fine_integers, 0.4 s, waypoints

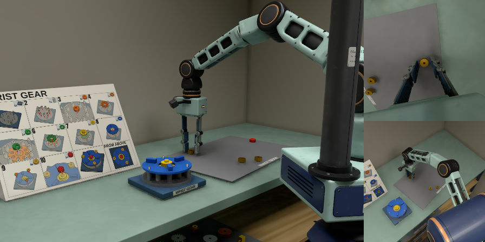R 589 298 34, 0 0 -100, 68 73 0, 38. Base. Camera -691 492 386, 97 -12 -19, -12 -99 0
58876,29817,3430,-11478,-29207,53,3810,0,0,0

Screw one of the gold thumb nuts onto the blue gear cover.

58875,29804,3453,-11478,-29204,53,2075,-133,0,0
